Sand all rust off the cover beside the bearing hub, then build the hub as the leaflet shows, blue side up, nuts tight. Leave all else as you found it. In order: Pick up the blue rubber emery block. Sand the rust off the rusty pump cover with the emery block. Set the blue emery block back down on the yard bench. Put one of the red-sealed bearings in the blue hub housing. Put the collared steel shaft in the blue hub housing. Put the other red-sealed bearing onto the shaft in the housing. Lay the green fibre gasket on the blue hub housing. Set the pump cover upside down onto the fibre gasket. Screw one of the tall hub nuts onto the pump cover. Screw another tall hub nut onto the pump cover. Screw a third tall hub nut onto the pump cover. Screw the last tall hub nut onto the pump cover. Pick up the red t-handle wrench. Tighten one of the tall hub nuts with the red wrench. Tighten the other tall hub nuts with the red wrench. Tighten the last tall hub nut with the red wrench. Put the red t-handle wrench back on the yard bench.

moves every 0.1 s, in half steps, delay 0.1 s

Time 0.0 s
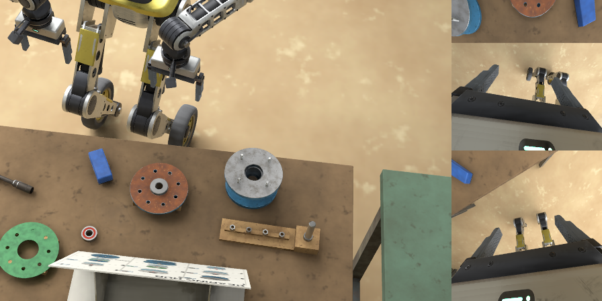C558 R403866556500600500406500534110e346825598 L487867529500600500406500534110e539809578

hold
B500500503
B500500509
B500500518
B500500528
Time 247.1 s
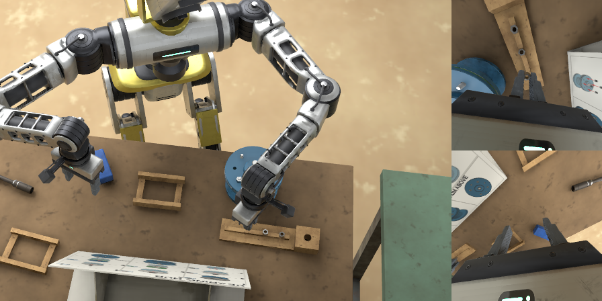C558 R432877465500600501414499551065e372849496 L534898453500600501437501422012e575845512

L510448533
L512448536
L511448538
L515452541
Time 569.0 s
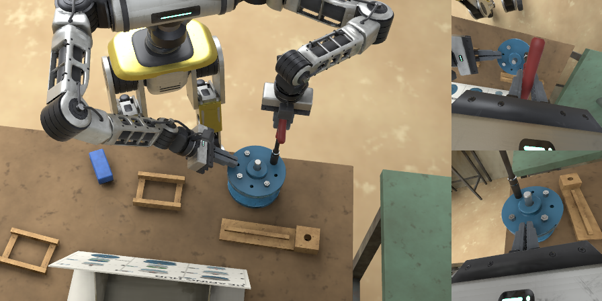C558 R525892491583555496496499400003e430815471 L550852493500600500599500486017e602812541

L502498499500508498500
L502498499500512498500
L502498499500514498500e501490502
L502498499500516498500
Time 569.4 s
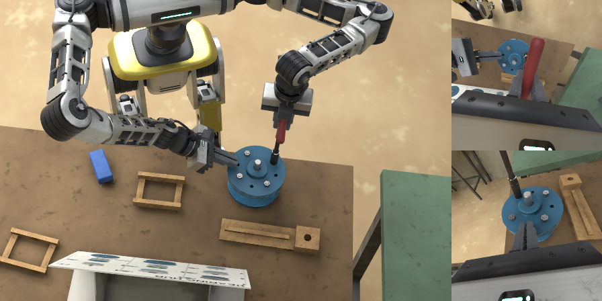C558 R525892491583555496496499400003e430815471 L550852493500600500599500483017e602812540

hold
hold
L500498498500510498500
L500498498500514498500
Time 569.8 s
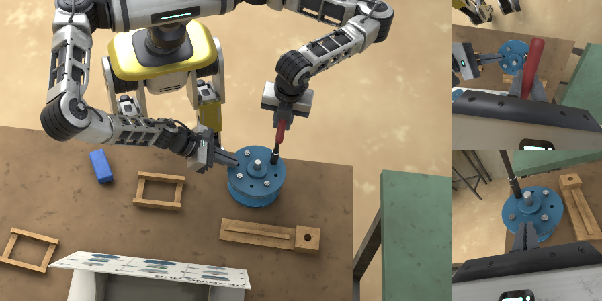C558 R525892491583555496496499400003e430815471 L550852493500600500597500477018e602811541

L500498500499516498500
L500498502499514498500
L500498498500510498500
hold
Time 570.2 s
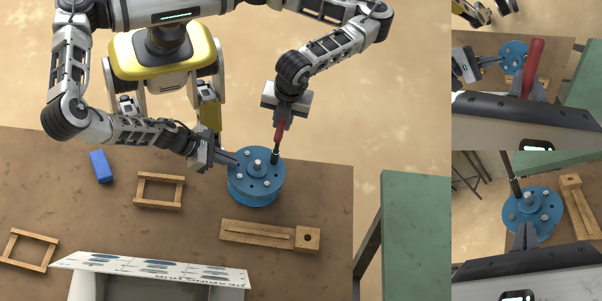C558 R525892491583555497496499400003e430814471 L549852493500600500596500471018e602811541

hold
L502498499500508500500
L502498499500512500500
L500498500500516498500
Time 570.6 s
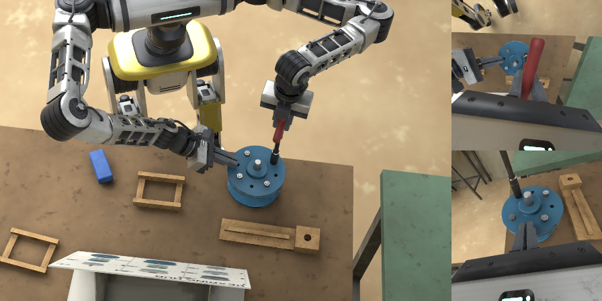C558 R525892491583555496496499400003e430815471 L550852493500600500595500468018e602811541

L500498500500516498500
hold
hold
L502498500500512500500
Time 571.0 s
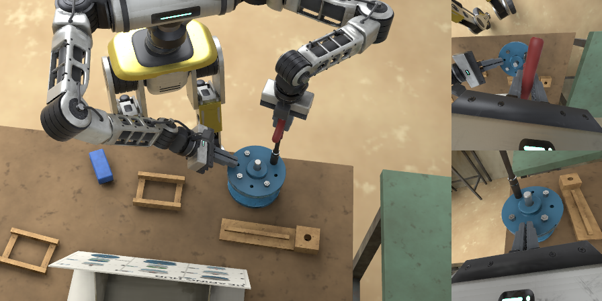C558 R525892491583555497496499400003e430814471 L550852493500600500593500462018e602812541

L502498500500516500500
L498498500500518498500
L498498500500516498500
hold
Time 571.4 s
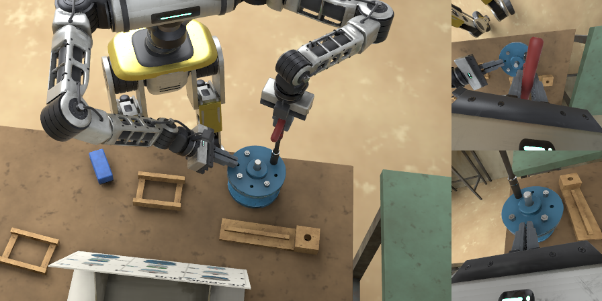C558 R525892491583555496496499400003e430815471 L550852493500600500590500456018e602812541

hold
L502498500500510500500
L502498500500514500500
L502498500500516500500
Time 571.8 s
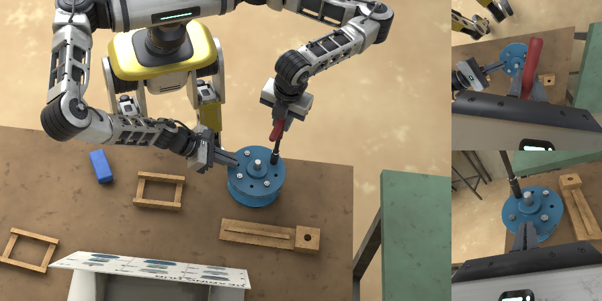C558 R525892491583555497496499400003e430815471 L550852493500600500588500452018e602812541

L500498500500514498500
L500498500500510498500
hold
hold
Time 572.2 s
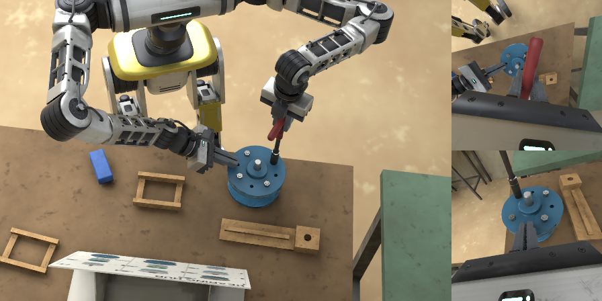C558 R525892491583555497496499400003e430815471 L550852493500600499584499446018e602812541

L504498501500510500500
L502498500500514500500
L500498500500516498500
L500500500500516498500
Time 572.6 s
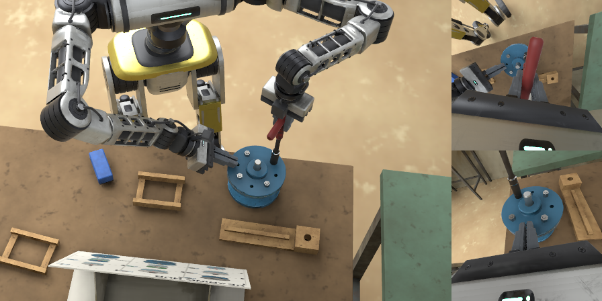C558 R525892491583555497496499400003e430815471 L550852493500600499582500443018e602812541

hold
hold
L500498498500512498500
L500498498500516498500
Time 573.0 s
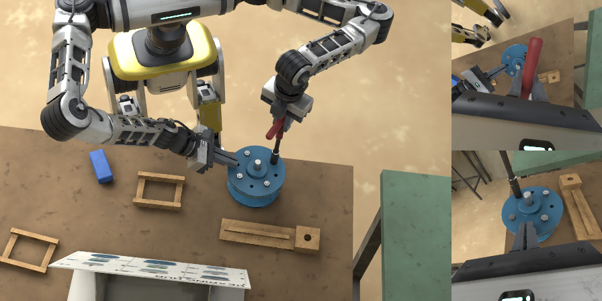C558 R525892491583555496496499400003e430815471 L550852493500600500579500439018e602812540

L502498499500520500500
L500498500500520500500
hold
hold
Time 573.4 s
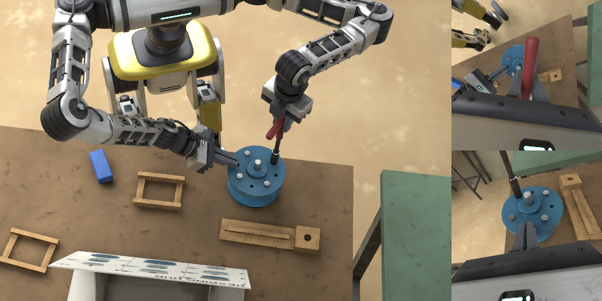C558 R525892491583555496496499400003e430815471 L550852493501600500574499433020e602812540

hold
hold
L500498500500502500500
L500498500500496500500
L500498500500490500500
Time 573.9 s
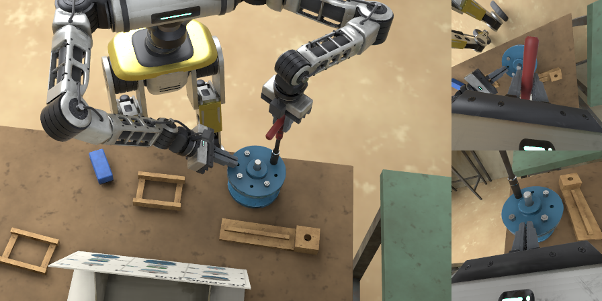C558 R525892491583555496496499400003e430815471 L550852493501600500575499434020e602812540

L500498500500488500500
L500498500500488500500
L500498498500488500500
L502498499500488500500
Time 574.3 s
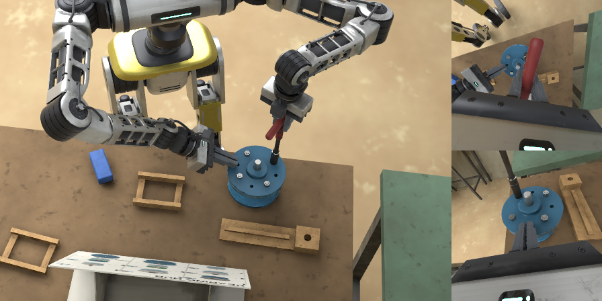C558 R525892491583555496496499400003e430814471 L549852493500600500582500442018e602812540

L502498500498488500500
L502498500498492500500
L500500498
L503500497500498500500
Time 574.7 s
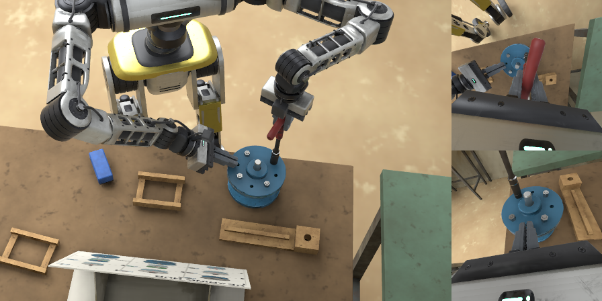C558 R525892491583555496496499400003e430815471 L550852494500600500585500448017e602813541

hold
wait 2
L500498498
L500494498
L500490498
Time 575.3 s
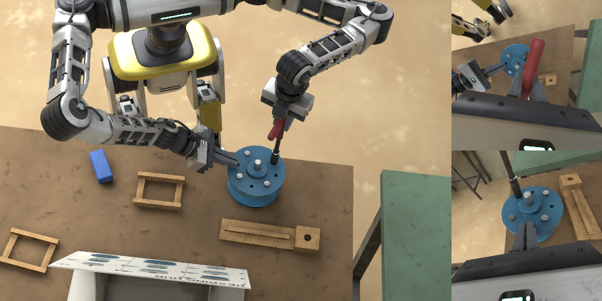C558 R525892491583555496496499400003e430815471 L550852493500600500586500449017e602812541

L500488498
L500488498
L500488498
L500490498
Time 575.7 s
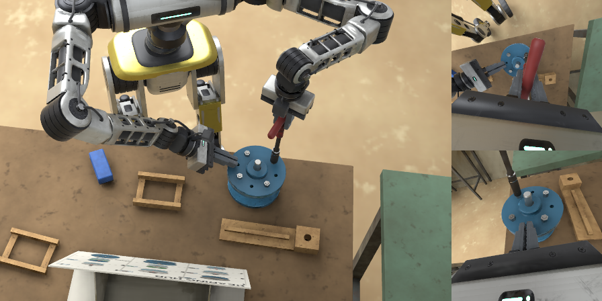C558 R525892491583555496496499400003e430815471 L550850493500600500586500449017e602812540

L500494498500498500500
hold
hold
L499498498500492500500e500492500
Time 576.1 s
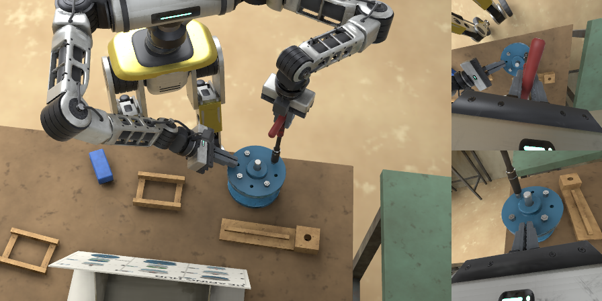C558 R525892491583555496496499400003e430815471 L550848493500600500586500449017e602811540

L499498498500484500500
L497498495500478500500
L495498495500472500500
L496496493500468500500
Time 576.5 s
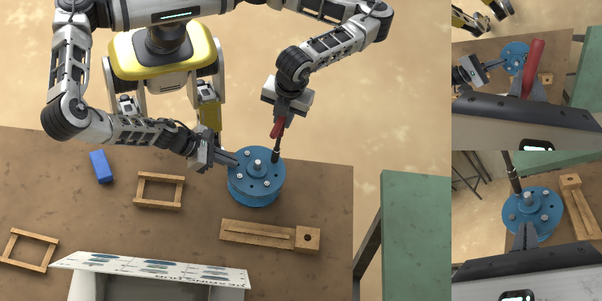C558 R525892491583555496496499400003e430815471 L549848493500600499591499458017e601810540

L498494489502466500500
L499494487502464500500
L498496491500464500500
L498496491500464500500
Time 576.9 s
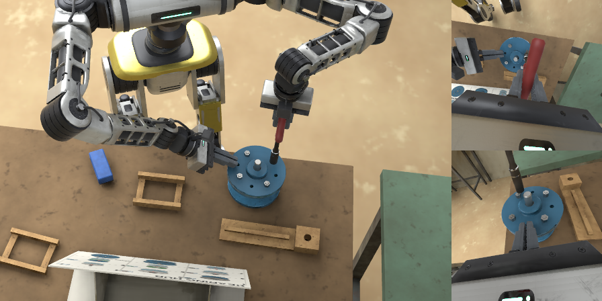C558 R525892491583555496496499400003e430815471 L548847490500600500599500486017e600810537

L498494491500464500500
L498496491500464500500
L498498491500466500500
L496500491500466500500e499490498
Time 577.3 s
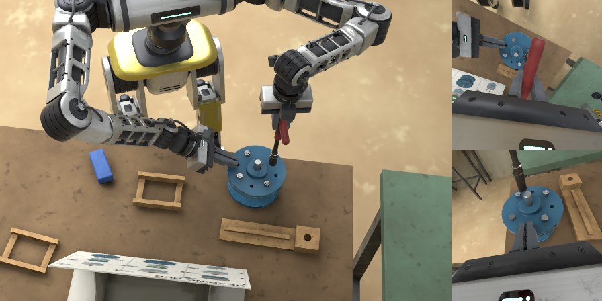C558 R525892491583555496496499400003e430815471 L548847489500600500599500513017e599809536

L497500489500464500500
L497498489500464500500
L498498489500464500500
L498498489500464500500
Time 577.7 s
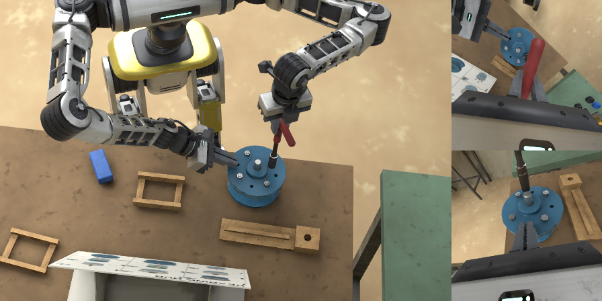C558 R525892491583555497496499400003e430815471 L547847487500600500592500538017e598808535

L498500493498464500500
L496500493498464500500
L498500489500466500500
L499498485502466500500
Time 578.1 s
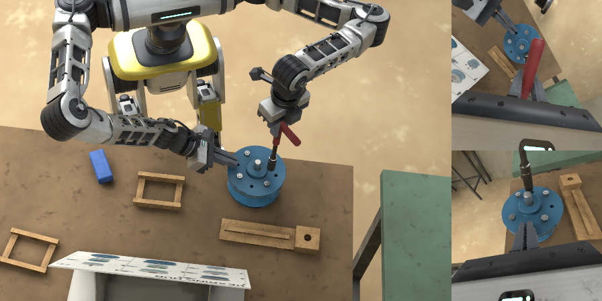C558 R525892491583555496496499400003e430815471 L546847485500600500579500561017e597807533

L498498491500464500500
L498498491500464500500
L498500491500464500500
L497500489500464500500
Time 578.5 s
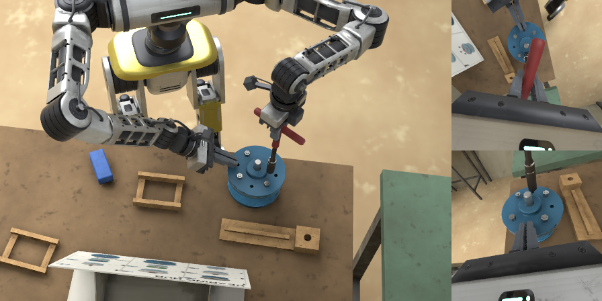C558 R525892491583555496496499400003e430815471 L546846483500600500560500580017e596807532

L497500489500466500500e499492498
L498500491500466500500
L498500491500464500500
L496502491500464500500
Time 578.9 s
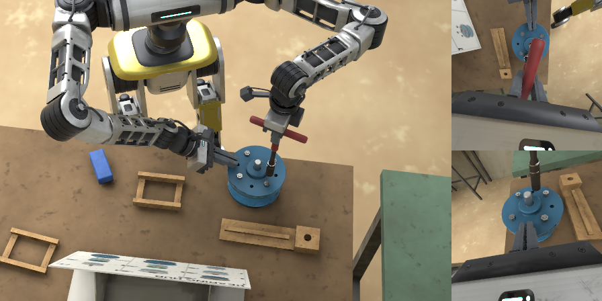C558 R525892491583555497496499400003e430814471 L546847481500600500537500593017e595806531

L496502491500464500500
L498502491500464500500
L498504489500464500500
L498504491500464500500
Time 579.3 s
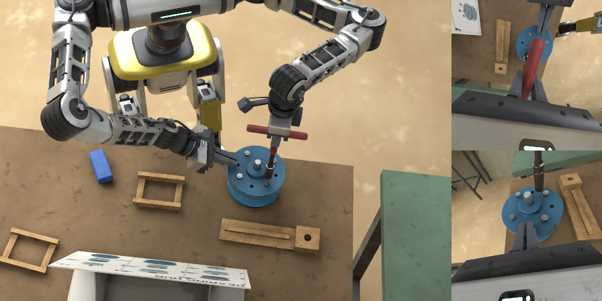C558 R525892491583555497496499400003e430815471 L545847479500600500511500599017e594806529

L498504491500466500500
L498504491500466500500
L498504491500466500500e497494497
L498502493500468500500
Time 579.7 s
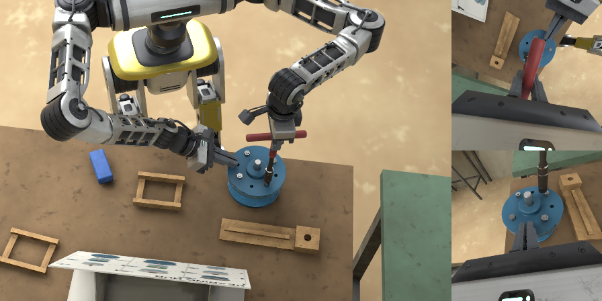C558 R525892491583555497496499400003e430815471 L545848477500600500485500599017e594806528

L498500493500474500500
L499502496500480500500
L501502496500486500500
L500500498500492500500
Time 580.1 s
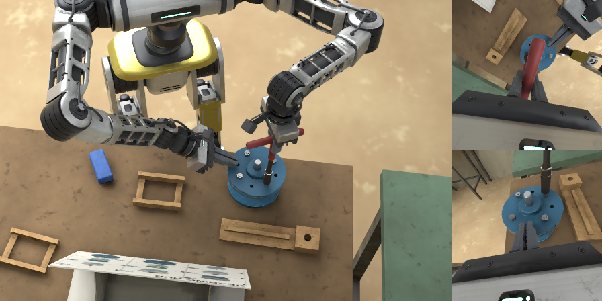C558 R525892491583555497496499400003e430815471 L544849476500600500467500594017e593806528

hold
hold
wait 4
L502502499
L503502497
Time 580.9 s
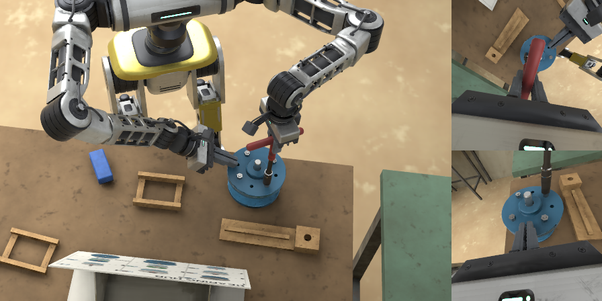C558 R525892491583555497496499400003e430815471 L544849476500600500465500594017e593806528

hold
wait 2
L502500500
L502502500
hold
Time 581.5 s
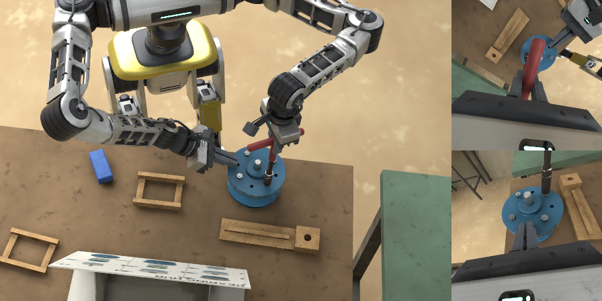C558 R525892491583555497496499400003e430815471 L545849476500600500465500594017e593806528

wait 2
L500500500500498500500
L500502500500494500500
L500504500500492500500
L500506500500490500500
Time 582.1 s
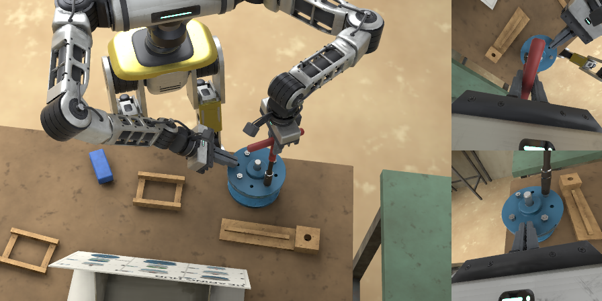C558 R525892491583555497496499400003e430815471 L545850476500600500463500593017e593806528

L500506500500490500500
L500504500500490500500
L500504500500496500500
L500504500500506500500
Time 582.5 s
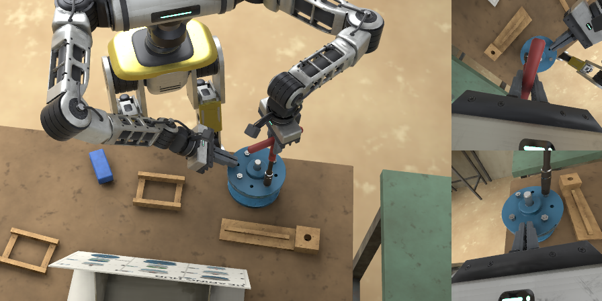C558 R525892491583555496496499400003e430815471 L544850476501600500456501590017e593806528

L501504496502512500500
L501504496502514500500
L500504500500514500500
L500504500500516500500
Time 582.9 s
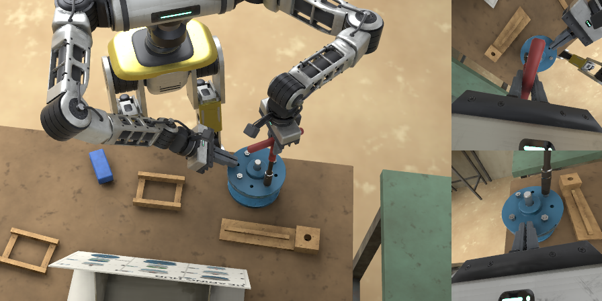C558 R525892491583555496496499400003e430815471 L544850476501600500462500593017e593806528

L500504500500514500500
L500504500500512500500
hold
L505504497501496502500
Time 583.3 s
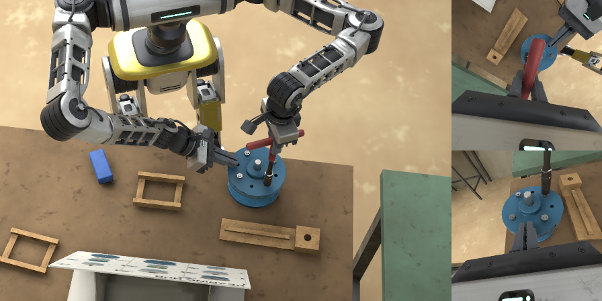C558 R525892492583555497496499400003e430815471 L544850476501600500472501596017e593807528

L501504496502490500500
L500504500500488500500
L500504500500492500500
hold
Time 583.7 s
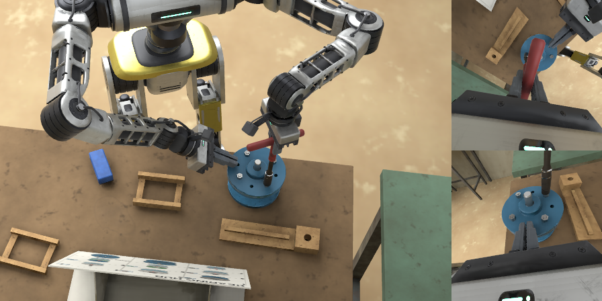C558 R525892491583555497496499400003e430815471 L545850476501600500466500594017e593807528

hold
hold
L500502500500498500500
L500502500500494500500
L500504500500490500500
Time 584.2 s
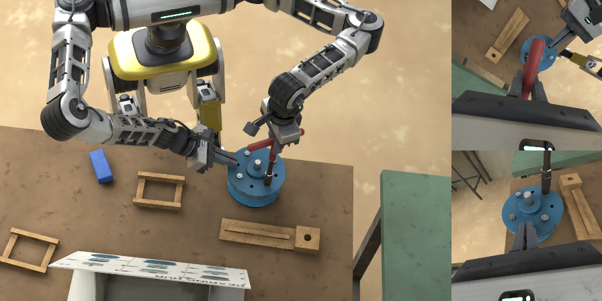C558 R525892492583555497496499400003e430815471 L545850476500600500465500594017e593807528

L499504498500490500500
L499504498500492500500
L499502498500492500500
hold
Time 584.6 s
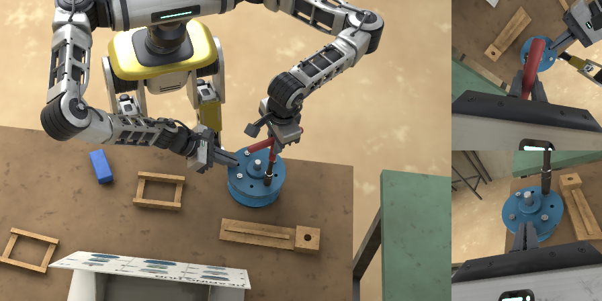C558 R525892492583555496496499400003e430815471 L544850476501600500459500591017e593807528

L499504498500504500500
L499504498500512500500
L502502499500514502500
L502502499500514502500
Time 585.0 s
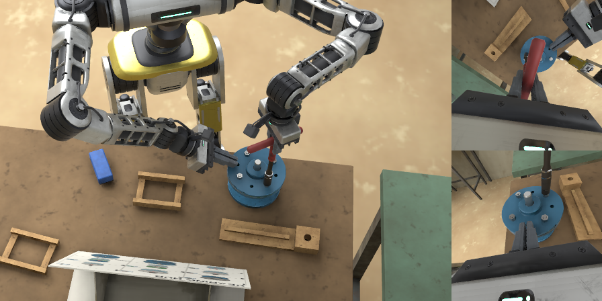C558 R525892492583555496496499400003e430815471 L544850476501600500460501592017e593807528

L502504499500514502500
L498504500500514500500
L498502500500512500500
hold
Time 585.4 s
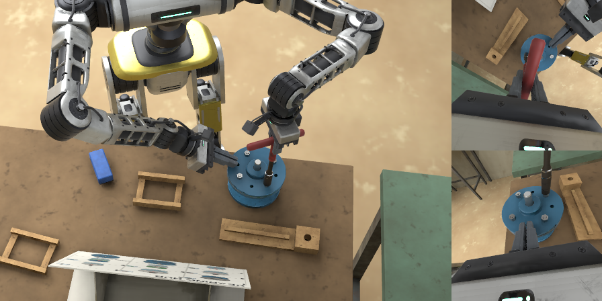C558 R525892492583555497496499400003e430815471 L544850476501600500470501596017e593807528

L499502496502498500500
L499504496502490500500
L502504499500488502500
L502502499500490502500
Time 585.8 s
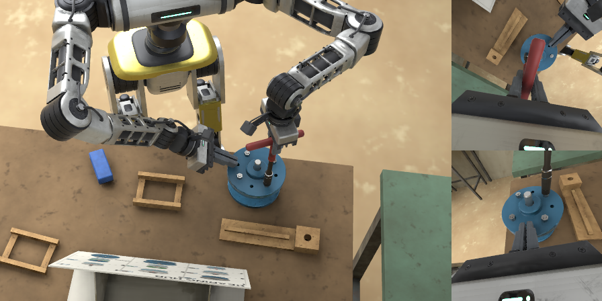C558 R525892492583555497496499400003e430815471 L544850476501600500468500595017e593807528

hold
hold
hold
hold
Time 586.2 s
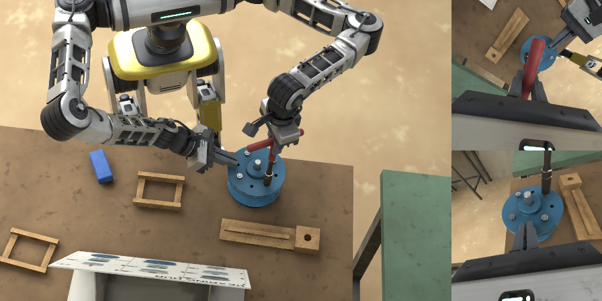C558 R525892492583555497496499400003e430815471 L544850476501600500465500594017e593807527

L500502498500496500500
L500502498500492500500
L500504498500490500500
L500504498500490500500
L500502498500490500500
